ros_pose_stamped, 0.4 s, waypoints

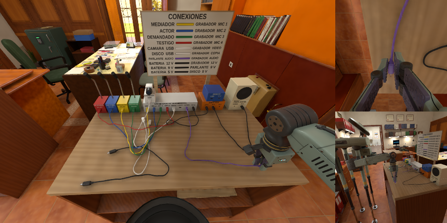R 452 -356 54, 1 -23 -97, 100 4 0, 11. Base. Head 0 41. Camera 240 0 505, 75 0 -66, 0 -100 0
pose: {position: {x: 0.4518, y: -0.3557, z: 0.0539}, orientation: {x: 0.689, y: 0.715, z: -0.081, w: 0.082}}
gripper: {position: 0.0108}
base: {forward: 0.0000, left: 0.0000, turn_left: 0.000}
head: {pan: 0.001, tilt: 0.719}

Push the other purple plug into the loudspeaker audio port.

pose: {position: {x: 0.5391, y: -0.3756, z: 0.0629}, orientation: {x: 0.506, y: 0.855, z: -0.058, w: 0.100}}
gripper: {position: 0.0061}
